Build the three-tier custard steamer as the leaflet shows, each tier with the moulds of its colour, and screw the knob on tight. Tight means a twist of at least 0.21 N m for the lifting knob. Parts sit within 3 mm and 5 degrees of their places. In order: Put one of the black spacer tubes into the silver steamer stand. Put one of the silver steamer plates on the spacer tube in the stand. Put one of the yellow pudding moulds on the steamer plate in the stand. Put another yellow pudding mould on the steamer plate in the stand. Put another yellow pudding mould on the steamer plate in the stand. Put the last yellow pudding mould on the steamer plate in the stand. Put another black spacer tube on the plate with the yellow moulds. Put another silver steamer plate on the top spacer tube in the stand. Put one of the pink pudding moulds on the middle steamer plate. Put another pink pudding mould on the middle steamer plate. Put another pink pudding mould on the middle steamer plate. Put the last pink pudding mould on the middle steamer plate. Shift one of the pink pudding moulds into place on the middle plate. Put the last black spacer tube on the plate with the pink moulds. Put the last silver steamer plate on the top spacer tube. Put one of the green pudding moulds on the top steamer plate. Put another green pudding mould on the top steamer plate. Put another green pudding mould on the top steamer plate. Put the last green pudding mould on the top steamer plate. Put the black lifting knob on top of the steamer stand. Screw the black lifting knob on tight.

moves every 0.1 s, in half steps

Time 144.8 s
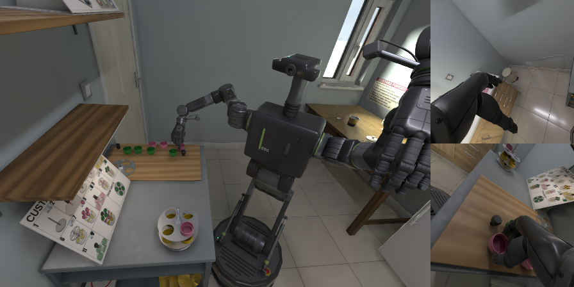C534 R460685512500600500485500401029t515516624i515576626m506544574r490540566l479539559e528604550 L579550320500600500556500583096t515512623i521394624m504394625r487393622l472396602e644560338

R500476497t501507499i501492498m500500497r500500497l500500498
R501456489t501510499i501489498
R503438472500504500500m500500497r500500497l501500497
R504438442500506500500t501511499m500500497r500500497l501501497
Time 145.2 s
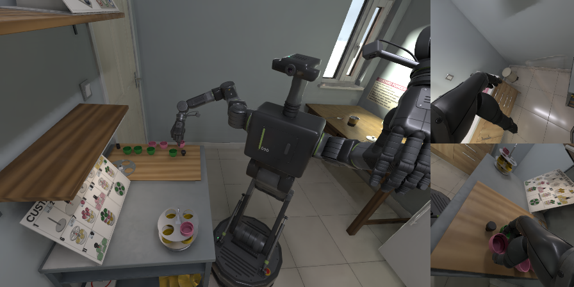C534 R460675509500600500483500401028t515516625i515574625m506544571r490540563l479539557e529600550 L579550320500600499556500583096t515512623i521394624m504394625r487393622l472396602e644560338

R506456412500510500500m500500497r500500497
R506474391500510500500m500500497r500500497l500500498e476460493
R507482383500512500500m500500497r500500497l500500498e463456489
R508484381500514500500e450454484
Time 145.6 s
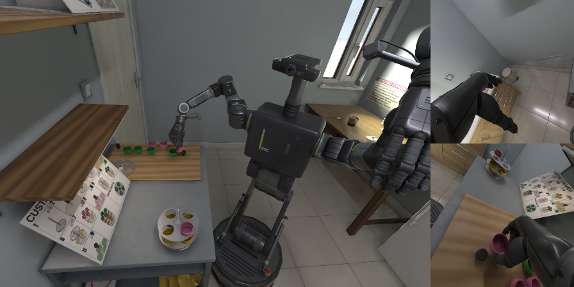C534 R461670488500600501476501403027t515517625i515575625m506544567r490540559l479540554e525591548 L579550319500600500556500583096t515512623i521394624m504394625r487393622l472396602e644560338

R508484384498514501500t500510498m500500497r500501497l500501498e440450477
R507484386498514501500e428442469
R508484384498516501500
R507486393498516501500m500501498r499501499l500501499
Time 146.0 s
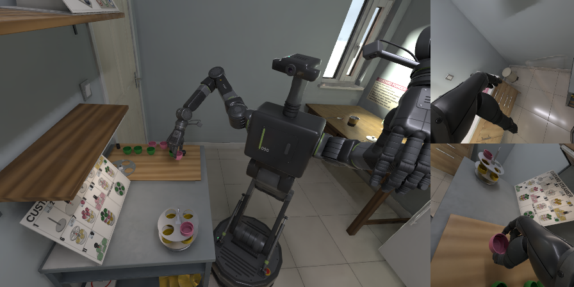C534 R463667466500600501466501406027t515517624i515575625m506544564r490541557l479541552e510579542 L579550320500600499556500583096t515512623i521394624m504394625r487393622l472396602e644560338

R507488408499512498500
R509490423499510498500e437464448
R509490423499510498500t501510499r500501499e451516478
R509488410497514500500e447560492
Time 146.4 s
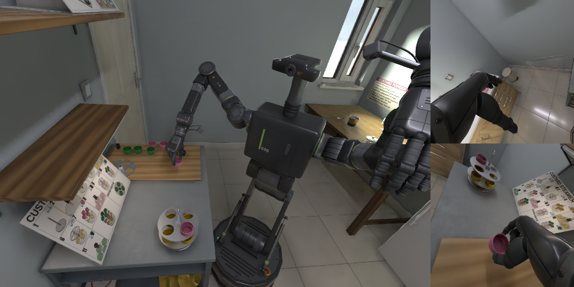C534 R464666449501600501459501409028t515517624i515575625m506545563r490542556l478542551e496572532 L579550319500600500556500583096t515512623i521394624m504394625r487393622l472396602e644560338

R506486394498516501500e428586482
R504484385498518501500
R504484382498518501500
R507482383498518501500
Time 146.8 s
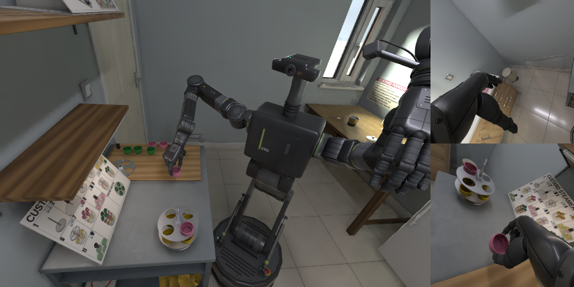C534 R465663427501600500449500414028t515517624i515575625m506545563r490542556l478542551e480589525 L579550320500600499556500583096t515512623i521394624m504394625r487393622l472396602e644560338

R508484384501516502500
R508484384501516502500
R508484384500516500500
R509484386500514500500
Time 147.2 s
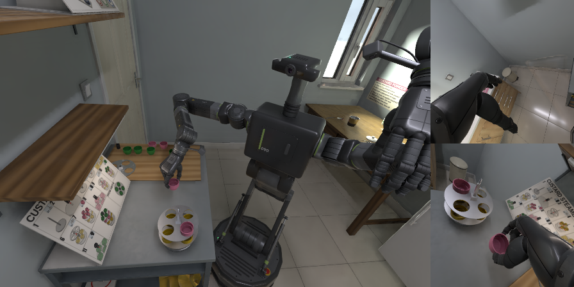C534 R467660404501600500440500420028t515517624i515575625m506545563r490542556l478542551e464608504 L579550319500600500556500583096t515512623i521394624m504394625r487393622l472396602e644560338

R509486386500512500500e459566363
R511486387500512500500
R510486390500510503500
R509492404500508503500
